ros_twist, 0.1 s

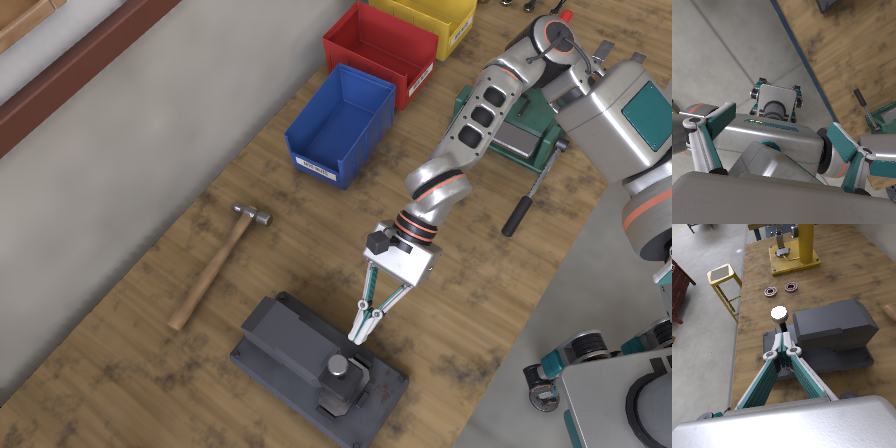R 707 -158 212, 56 56 -61, 71 -71 0, 0. L 341 -14 423, 0 0 -100, 0 -100 0, 144. Camera 715 101 1062, 0 -48 -88, -99 15 -8

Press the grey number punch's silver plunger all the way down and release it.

right_twist: {linear: {x: 0.097, y: 0.101, z: 0.042}, angular: {x: 0.00, y: 0.00, z: 0.00}}
right_gripper: {position: 0.000}
left_twist: {linear: {x: 0.000, y: 0.000, z: 0.000}, angular: {x: 0.00, y: 0.00, z: 0.00}}
left_gripper: {position: 0.144}
